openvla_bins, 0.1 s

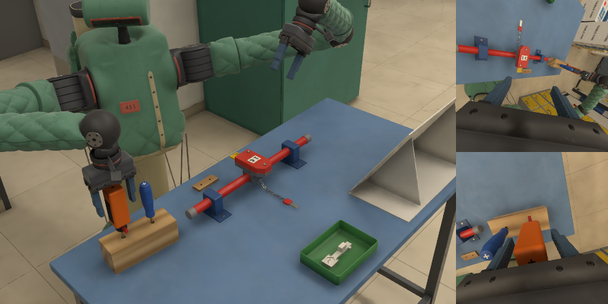R -269 124 1244, 5 83 55, -79 37 -49, 75. L 157 -231 1469, -41 91 9, -58 -18 -79, 80. Base. Camera 959, -5 -83 -56

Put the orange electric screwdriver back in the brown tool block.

128 123 125 128 128 128 174 128 128 128 128 128 128 185 128 128 128
